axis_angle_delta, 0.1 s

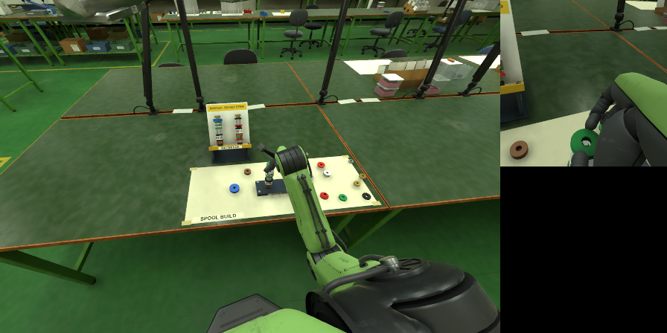R 547 -243 152, 33 28 -90, 65 -76 0, 16, tips 18 25 107, 17 68 108, 7 45 64, -10 42 56. Base. Head -18 48. Camera 125 -25 663, 64 -21 -74, -31 -95 0

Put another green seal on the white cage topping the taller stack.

position: 0.0 0.0 -1.3; rotation: -0.09 0.01 1.00 0.5; gripper: 0.1; thumb: -0.1 0.9 -0.3; index: 0.2 -1.1 -0.4; middle: 0.0 0.1 -0.1; ring: 0.0 0.1 0.0
head: 0.1 -0.1
